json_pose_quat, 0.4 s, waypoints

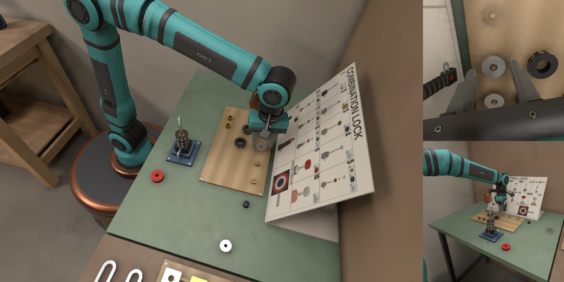R 602 -286 42, 0 0 -100, -99 13 0, 44. Camera 406 -769 655, 4 63 -78, 100 -6 0
{"arm": {"position": [0.602, -0.286, 0.042], "rotation": [0.002, -0.658, 0.753, 0.002], "gripper": 0.044}}

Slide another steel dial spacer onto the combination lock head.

{"arm": {"position": [0.602, -0.286, 0.028]}}
